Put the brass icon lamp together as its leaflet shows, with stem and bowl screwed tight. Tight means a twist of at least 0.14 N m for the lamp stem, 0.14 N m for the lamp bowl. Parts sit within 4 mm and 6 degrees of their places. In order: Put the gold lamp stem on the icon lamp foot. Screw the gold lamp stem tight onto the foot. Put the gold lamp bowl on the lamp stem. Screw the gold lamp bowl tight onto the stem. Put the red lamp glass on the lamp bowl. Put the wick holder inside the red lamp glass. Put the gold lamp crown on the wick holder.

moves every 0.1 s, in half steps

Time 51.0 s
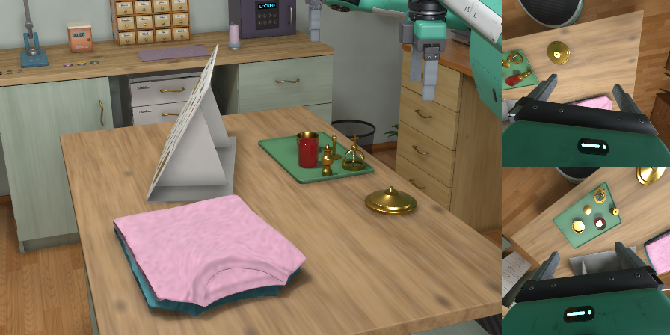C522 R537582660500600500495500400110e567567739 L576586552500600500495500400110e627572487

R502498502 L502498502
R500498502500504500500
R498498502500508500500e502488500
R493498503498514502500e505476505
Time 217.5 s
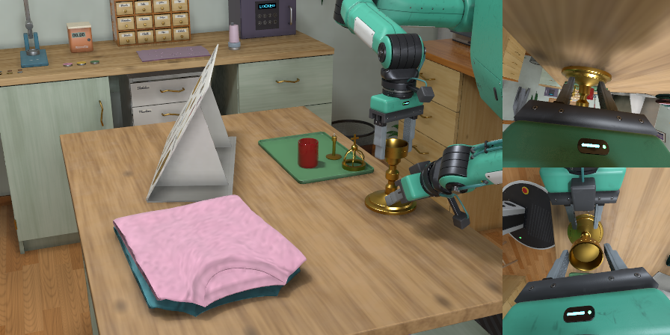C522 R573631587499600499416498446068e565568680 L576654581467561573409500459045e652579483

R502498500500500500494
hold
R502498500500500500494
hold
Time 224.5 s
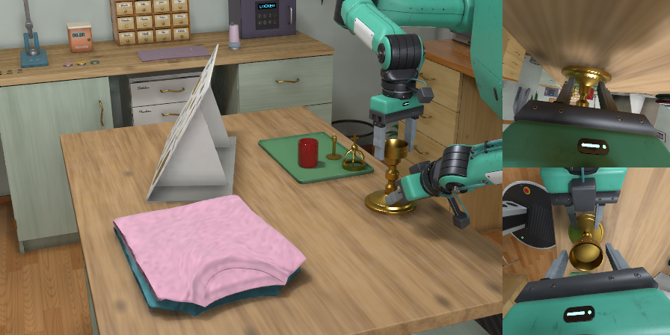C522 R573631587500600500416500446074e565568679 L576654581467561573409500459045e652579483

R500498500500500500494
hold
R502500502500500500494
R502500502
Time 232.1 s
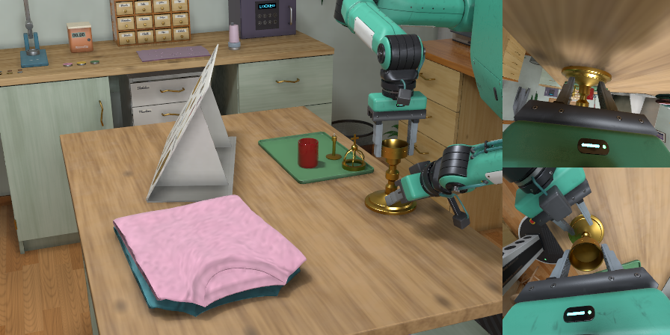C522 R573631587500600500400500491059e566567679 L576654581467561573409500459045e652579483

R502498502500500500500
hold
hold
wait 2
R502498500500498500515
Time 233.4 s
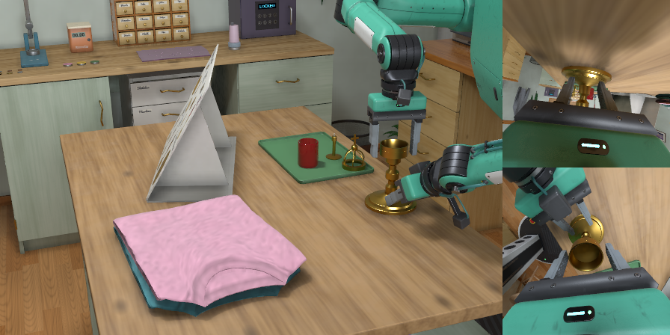C522 R573631587500600500400500490074e566567679 L576654581467561573409500459045e652579483

R502484500500496500494
R502468498500490500500
R501450496500486500500
R500440500500482500500
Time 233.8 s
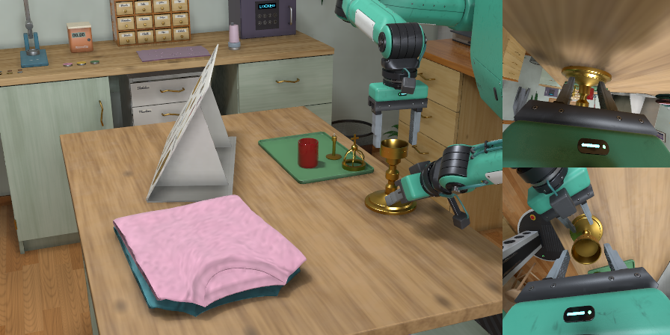C522 R573626586500600500401500484068e566564678 L576654581467561573409500459045e652579483

R491442512500474500500
R483454529500468500500
R472474543500466500500
R466492554500464500500
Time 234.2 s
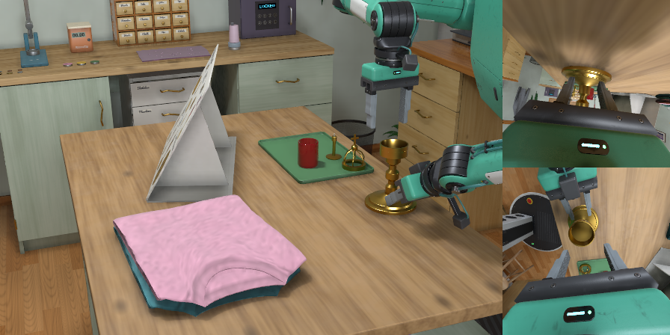C522 R569616591500600500407500463068e565560684 L576654581467560573409500459045e652579483

R463504557500464500500
R463508559500464500500
R463508559500464500500
R463508559500464498500
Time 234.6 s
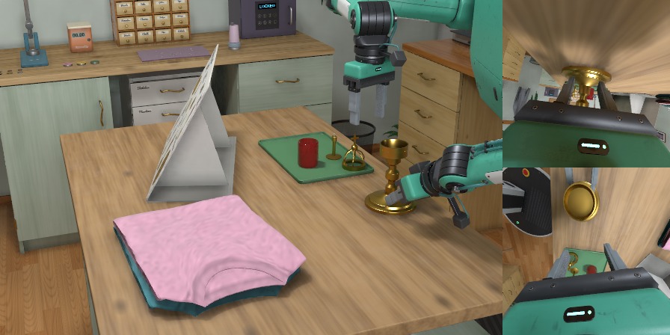C522 R560618605500600500422500437068e563563697 L576654581467561573409500459045e653579483

R460506561502464500500
R460506561502464500500
R463508559500464500500
R463510557500464500500
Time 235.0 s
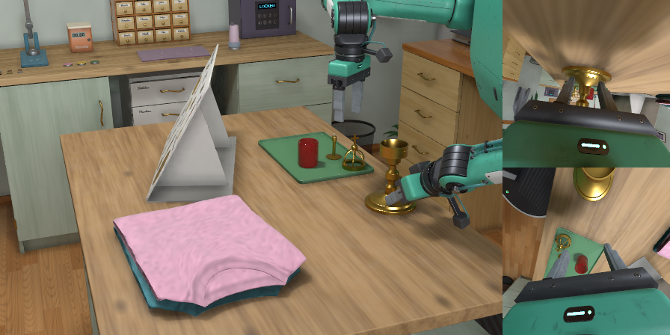C522 R552619616500600500439500420068e562565709 L576654581467561573409500459045e653579483

R463508556500464500500
R463506556500464500500
R463508556500464500500
R465512558500464500500
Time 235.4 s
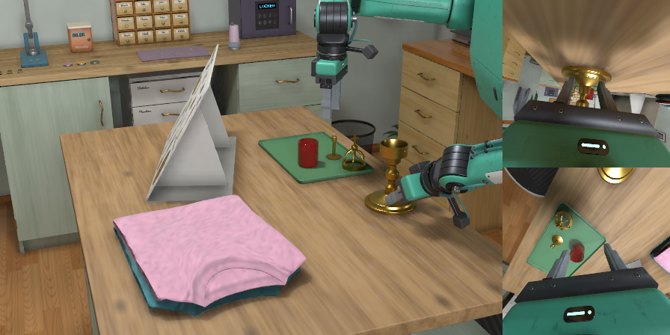C522 R543621629500600500466500406068e562568719 L576654581467561573409500459045e653579483

R465514560500464500500
R465514560500464500500
R465516556502466500500
R467522548502468500500
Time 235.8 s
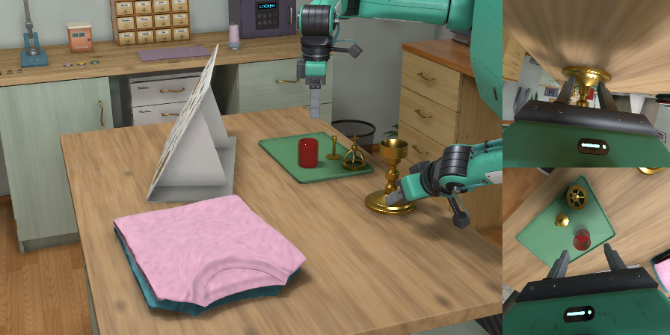C522 R535625641500600500492500400068e563571729 L576654581467561572409500459045e653579483

R476538534500472500500
R486556517500476500500
R492562509500482500500
R496554501500486500500
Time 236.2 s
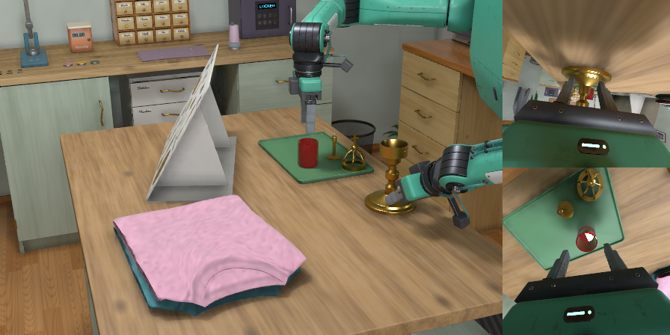C522 R532637645500600500508500400068e564577732 L576654581467561573409500459045e653579483

R500544500500490500500
R502530498500492500500
R502516500
hold
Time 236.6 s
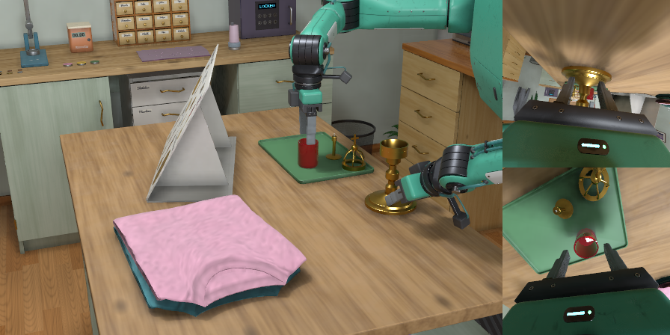C522 R532642644500600500513500401068e564580731 L576654581467561573409500459045e653579483

hold
R502498500
hold
R502502500
R502508502
R503514503
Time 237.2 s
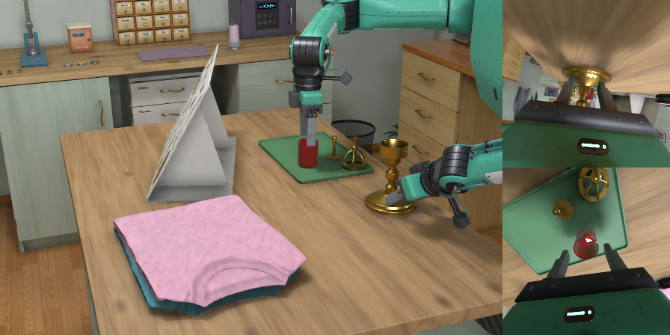C522 R532643644500600500513500401068e564581731 L576654581467561573409500459045e653579483

R506516501500500502497
R506520501
R504522501
R502520500
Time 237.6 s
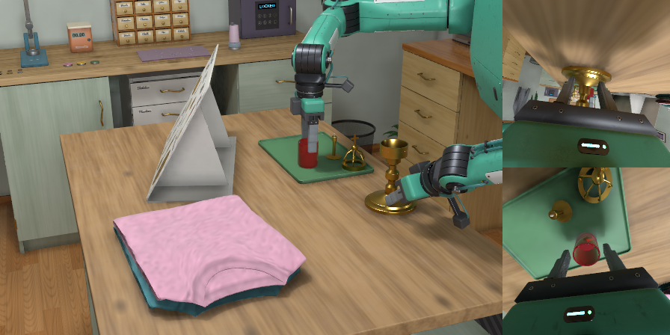C522 R533647644500600500513500401065e564583732 L576654581467561573409500459045e653579483

R502516500500500500497
R502512500
R502508500
hold
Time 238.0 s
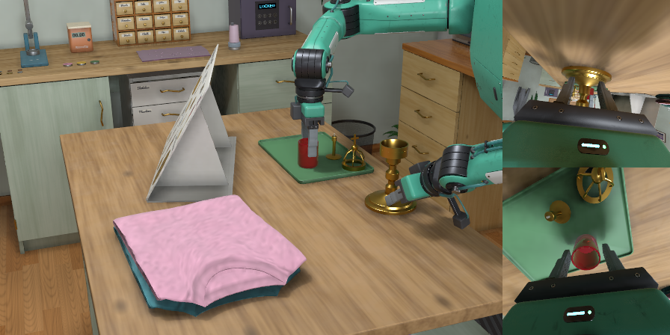C522 R533650644500600500513500401062e564585731 L576654581467561573409500459045e653579483

hold
hold
R500500502500500500495
R496500501
hold
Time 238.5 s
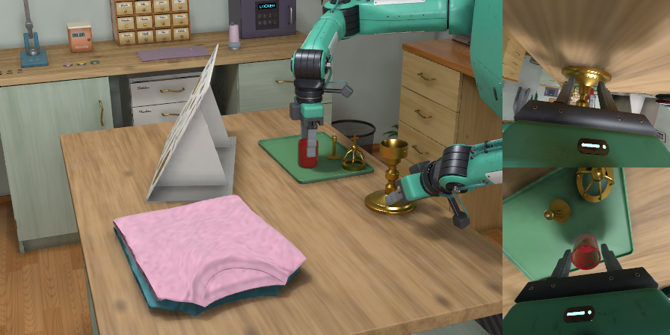C522 R533651644500600500513500401057e564585731 L576654581467561573409500459045e653579483

R500500500500500500495
hold
R502500502500500500495
hold
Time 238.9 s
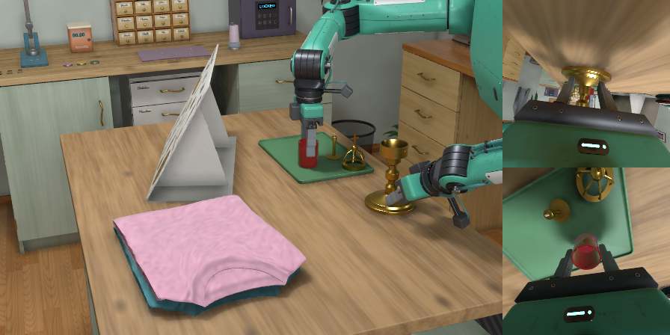C522 R533651644500600500513500401050e564585731 L576654581467561573409500459045e653579483

hold
hold
R502498500500500500495
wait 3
R500488500
R500474500
R500460500
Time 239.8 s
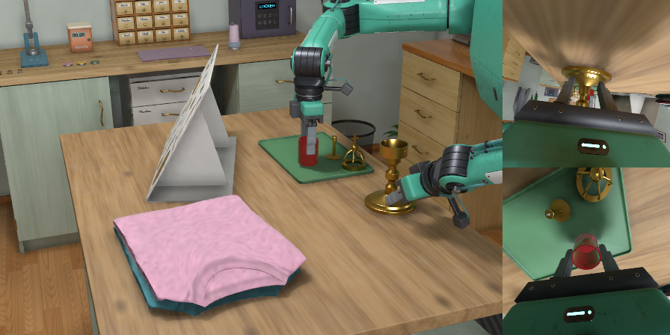C522 R533648644500600500513500401050e564584731 L576654581467561573409500459045e653579483

R502450500
R502434500
R502430500
R500452500
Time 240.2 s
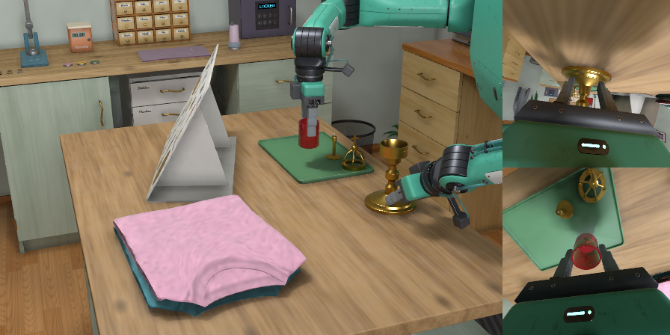C522 R533636644499600500513500401050e564577731 L576654581467561573409500459045e653579483

hold
hold
hold
R505470497
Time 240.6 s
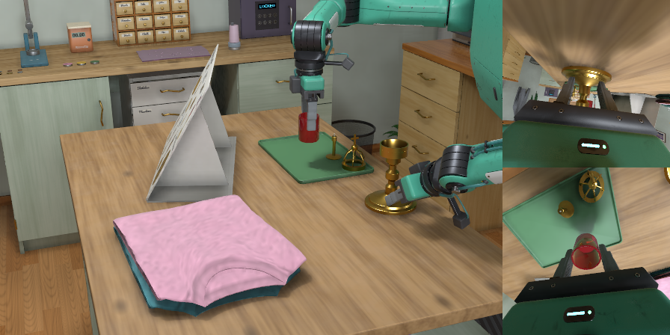C522 R533634644500600500513500401050e564576731 L576654581467561573409500459045e653579483

R510442490
R522438474 L502510500
R531450460
R537460451 L502512500
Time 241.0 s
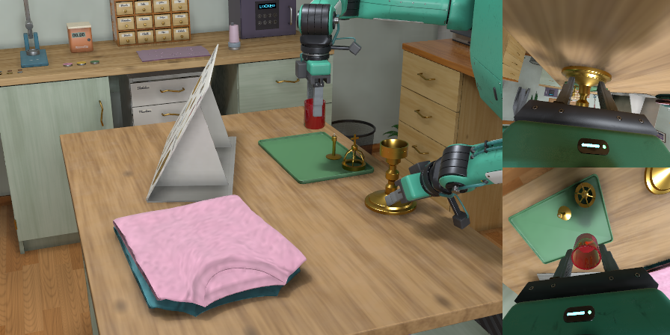C522 R536624640500600500513500401050e563570727 L576654581467561572409500459045e653579483

R540462447e495476458
R540464445e496476454
R540464445e496476450
R541466443e498478451
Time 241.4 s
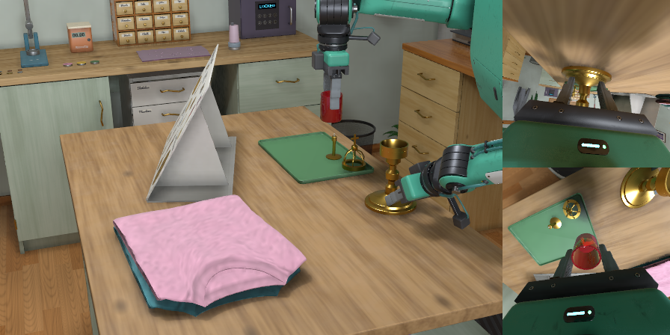C522 R544616628500600501513501401050e562565718 L576654581467561573409500459045e652579483

R543468442
R543472442
R541478441
R544486440498500500500
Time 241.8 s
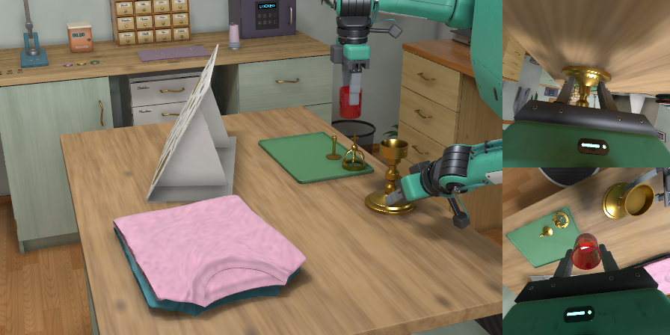C522 R554609614500600501512501401050e562561706 L576654581467561573409500459045e653579483

R546492436
R546492438
R546492438
R544492438
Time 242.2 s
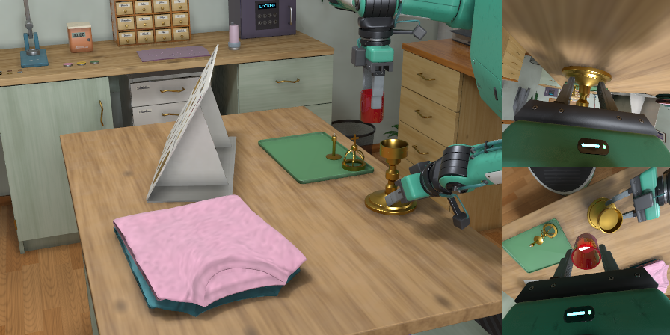C522 R564608600500600500512500401050e564559693 L576654581467560573409500459045e652579483

R542494437
R536502446
R527510459
R518520475
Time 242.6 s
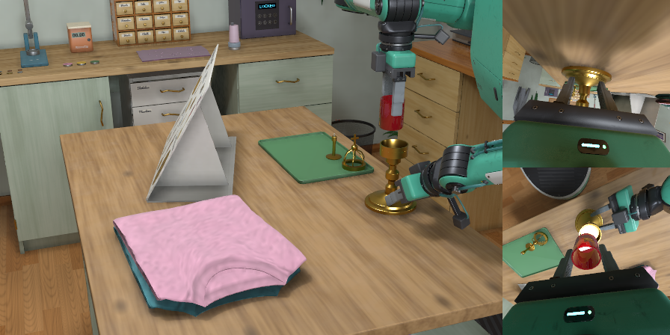C522 R571608588500600500513500401050e566559681 L576654581467560573409500459045e652579483

R511526488
R505526495
R502520498
R502512500 L502510502
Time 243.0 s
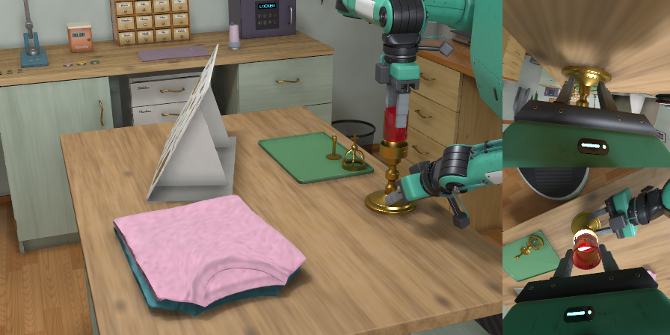C522 R573614586500600500512500401050e566562679 L576654581467561573409500459045e652579483

hold
hold
hold
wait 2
R499500504
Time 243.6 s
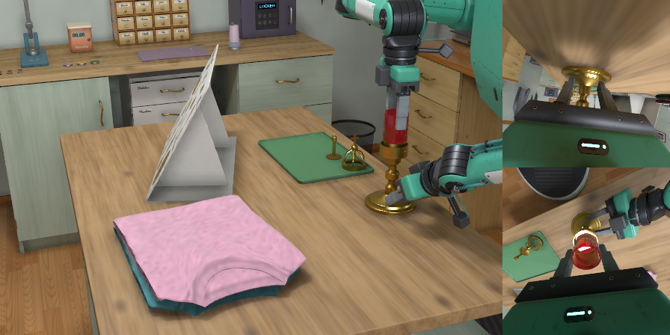C522 R573614586500600500513500401050e566562679 L576654581467561572409500459045e652579483

R501502504
R501504504 L502512500
R499504504
R499504504
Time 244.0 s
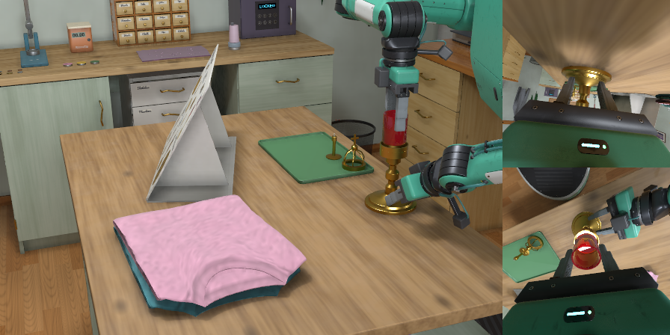C522 R572615587500600500512500401050e566563680 L576654581467561573409500459045e652579483

R500504502
R502506500
R502506500
R502506502
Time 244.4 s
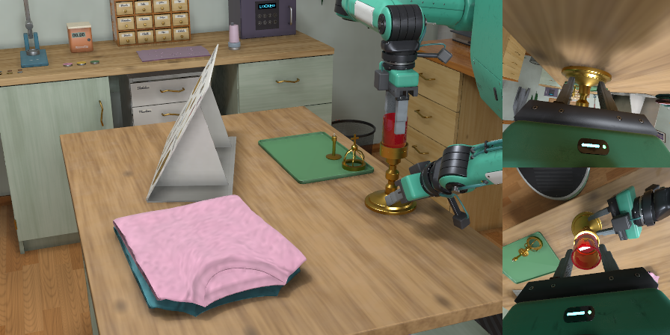C522 R572617587500600500512500401050e566564680 L576654581467561573409500459045e652579483

R502504502
R502504502
R500506502
R500506502
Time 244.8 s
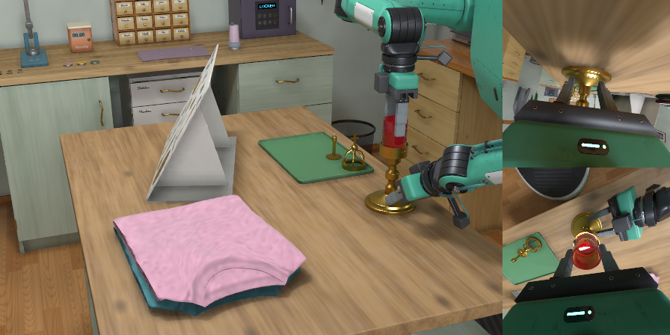C522 R573618587500600500513500401050e566564680 L576654581467560573409500459045e652579483

R502508502
R502506502
R502506502
R502506502
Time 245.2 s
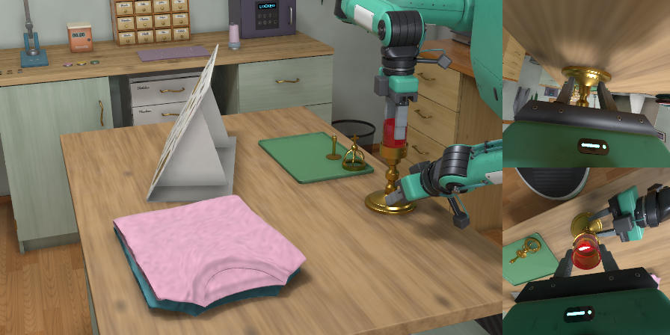C522 R573620587500600500513500401050e565565680 L576654581467560573409500459045e652579483

R502506502
R502506502
R502506502
R500504502
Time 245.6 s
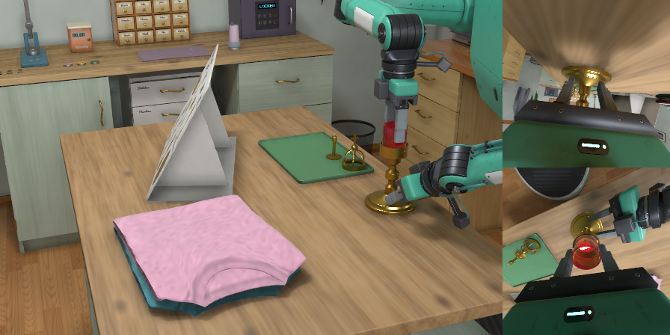C522 R573621587500600500513500401050e565566680 L576654581467560573409500459045e652579483

R500502502
R501502504
hold
R502498502
hold
